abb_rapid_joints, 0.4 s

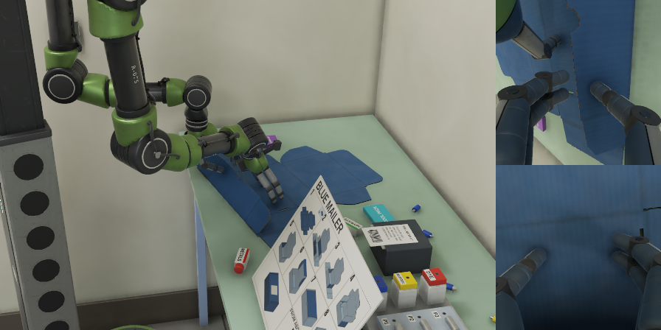R joints -19 -1 81 36 -53 86, 506 -45 22, 39 -5 -92, -2 -100 4, 76, tips 0 -47 146, 12 46 147, -12 46 146. L joints -27 -10 101 1 -95 13, 429 60 69, 57 -14 -81, -79 19 -59, 24, tips 0 23 147, 12 -19 147, -12 -18 147. Torso joints 758. Base. Camera -297 -1551 1043, 39 79 -48, 90 -44 0
T_ROB_R: MoveAbsJ [-18.8,-1.1,81.3,36.4,-53.0,85.8], vmax, fine, tool0;
T_ROB_R: g_MoveTo 75.6;
T_ROB_R: Set_thumb [0.0,-46.8,145.5];
T_ROB_R: Set_index [11.5,45.6,146.6];
T_ROB_R: Set_middle [-11.5,46.1,146.3];
T_ROB_L: MoveAbsJ [-26.9,-10.0,100.6,1.0,-94.6,13.1], vmax, fine, tool0;
T_ROB_L: g_MoveTo 23.9;
T_ROB_L: Set_thumb [0.0,22.8,146.8];
T_ROB_L: Set_index [11.5,-18.8,147.3];
T_ROB_L: Set_middle [-11.5,-17.6,146.8];
Set_torso [758.4];
Set_base [0.0,0.0,0.0];

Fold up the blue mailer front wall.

T_ROB_R: MoveAbsJ [-18.5,-0.3,77.9,37.6,-51.7,83.7], vmax, fine, tool0;
T_ROB_R: g_MoveTo 77.8;
T_ROB_R: Set_thumb [0.0,-50.1,146.1];
T_ROB_R: Set_index [11.5,46.5,146.5];
T_ROB_R: Set_middle [-11.5,43.1,149.3];
T_ROB_L: MoveAbsJ [-25.3,-6.5,92.9,0.8,-90.5,11.4], vmax, fine, tool0;
T_ROB_L: g_MoveTo 0.0;
T_ROB_L: Set_thumb [0.0,10.4,142.6];
T_ROB_L: Set_index [11.5,-9.5,144.1];
T_ROB_L: Set_middle [-11.5,-8.6,144.5];
Set_torso [756.8];
Set_base [0.1,-0.1,0.0];
